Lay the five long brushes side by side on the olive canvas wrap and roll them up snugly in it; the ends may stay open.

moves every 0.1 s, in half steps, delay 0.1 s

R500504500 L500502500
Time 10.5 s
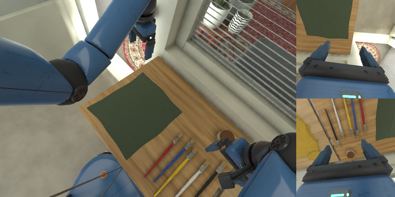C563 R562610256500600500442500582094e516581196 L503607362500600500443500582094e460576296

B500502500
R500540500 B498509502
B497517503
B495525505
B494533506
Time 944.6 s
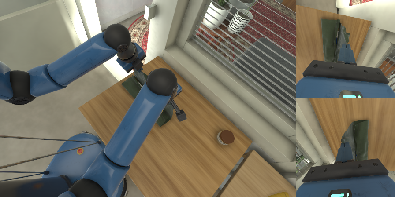C563 R533632316529592524428538441002e473607239 L503631352530592525571461558001e415607310

hold
L498538499
hold
hold
hold
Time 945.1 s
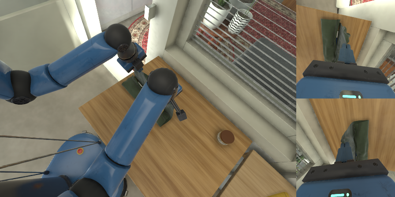C563 R533632316529592524428538441002e473607239 L503631352530592525571461559001e415607310

hold
hold
hold
hold
hold
hold
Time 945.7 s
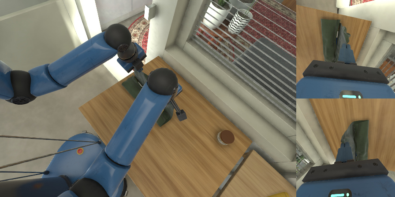C563 R533632316529592524428538441002e473607239 L503631352530592525571461559001e415607310

hold
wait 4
R497534497 L499534497
R495530496 L495530496
R493528495 L493528497
R493526495 L493526497
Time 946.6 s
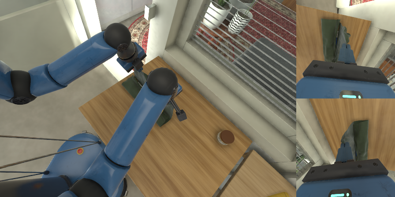C563 R532631316529592524428538441002e473607238 L503630352530592525571461559001e415607310

R495526496 L494526498
R495530496 L494530498
L496534500
R500538500
hold
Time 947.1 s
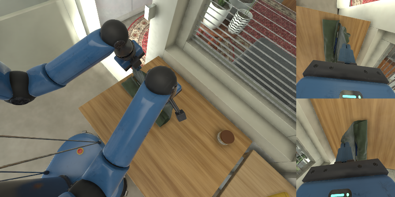C563 R531628315529593524428538441002e473607238 L501627351530592525571461559001e414607309

R500538500
hold
hold
hold
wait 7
R484542487 L487540489
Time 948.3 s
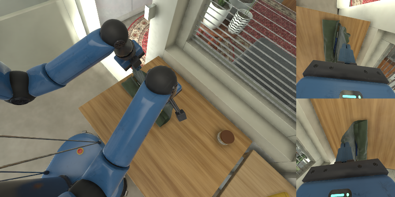C563 R531628315529593524428538441002e473607238 L501627352530592525571461559001e414607310

R467546474 L473542475
R456552463 L462548466
R453556460 L456554463
R453564462 L456562463
R455570467 L459570467
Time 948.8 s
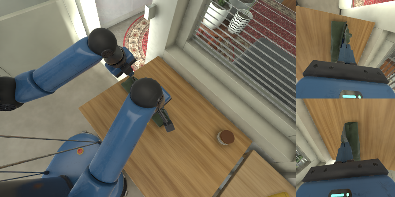C563 R521631307529592525428538442002e467609230 L492630344530592525571461558001e406609306

R460576469496500505500 L463576468496500505500
R466580472492500510500 L465580469492500510500
R470584473491500512500 L468584472491500512500
R471588476491500512500 L469590475491500512500
R474592479492500510500 L474592479490500509500
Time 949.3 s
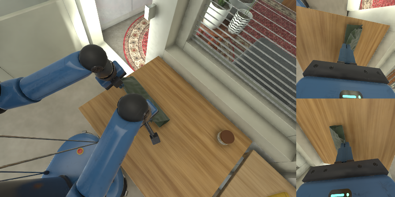C563 R511642299523595519426530440002e461611220 L483641336523595520574469560001e395611302

R477594482492498510500 L477592482490500509500
R484592487491498512500 L481592488492500510500
R490590487491500512500 L487590490492500510500
R493586491491500512500 L492586493491500512500
R496582494492500510500 L497580497491500512500
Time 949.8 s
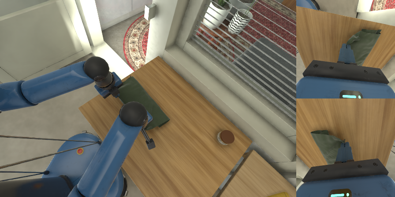C563 R506657294513598511424517437002e460611218 L477655332514598512576482563001e393611301

R499578497492500510500 L498576499491500512500
R500574500489500511500 L498574499492500510500
R501566503489500511500 L501570503492500510500
R501560503492500510500 L501568503492500510500
R500552500 L502556501493500506500
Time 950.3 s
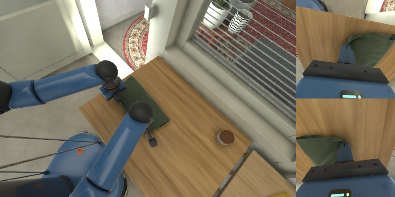C563 R506666294503600503423504436002e463610224 L478665332504600504577494563001e399610303

hold
L498540499
hold
hold
hold
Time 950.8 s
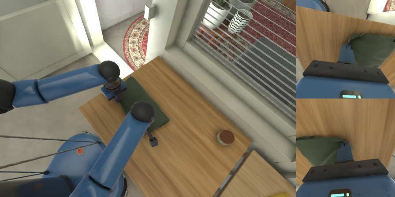C563 R506667294502600502423503436002e464610225 L477666332503600502577497564001e401610304

hold
hold
R500540500
R500540500499500502514 L500538500499500502514
R497540497496500505508 L496540499496500505508
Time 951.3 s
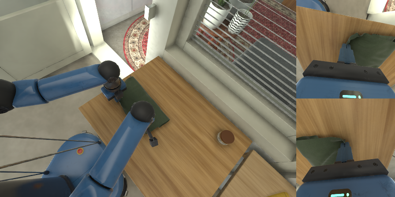C563 R506667294502600502423503436002e464610225 L477666332502600502577497564001e401610304

R495540496493500508514 L493542497493500508514
R492542493492500510500 L489542496493500508500
R488542491494500509500 L485540494494500509513
R485540488 L482540491
R482538485 L478540489
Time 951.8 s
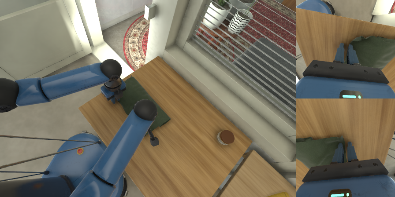C563 R504668293495600497423494436016e465610227 L475667331496600497577505563018e402610305

R482536485 L477538487
R484534487500500500504 L482536486
R487528490 L487528490501500498500
R494518493501500496510 L491516494501500496512
R503506497504500495500 L499504504504500495500
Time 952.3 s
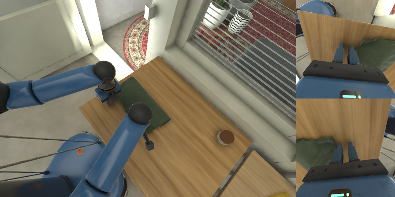C563 R500665289496600497423495436027e463610223 L470665328497600497577504564018e397610302

R512500498504500495500 L503500510504500495500
R511514500 L503514508503500497500
R504532501501500498500 L501530503
hold
hold
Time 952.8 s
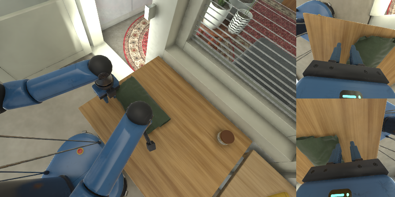C563 R502659289499600499423499436030e462611221 L470658329500600500577500564030e395611302

hold
L500540500
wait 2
R526532499512500509510 L506534524489500489510
R552524499523500518520 L513526548478500480520
R562522501526500521500 L517524556474500479500
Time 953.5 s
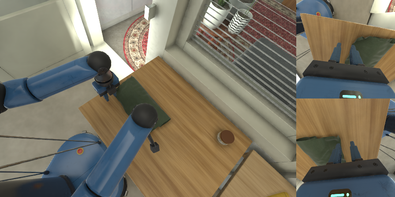C563 R506658289494600505423499436030e462611221 L471657333505600494577500564030e396611302

R560524500524500522529 L516526553474500479530
R560524500524500520500 L516524553474500479500
R558528501526500521507 L514526553476500480512
R550540505526500521500 L514538546476500480500
R543550511526500521507 L514552542474500479507
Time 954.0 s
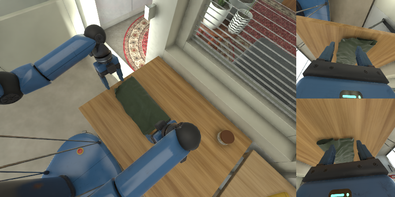C563 R522655289474592529423499436066e471610226 L475653348524592470577500563066e402609310

R538556513526500521500 L512558539474500479500
R537558510526502521506 L513558537475500477506
R536558508524502520500 L515556538475500477500
R536558508526500521507 L514556540474500479507
R537558510526500521500 L512556539476500480500
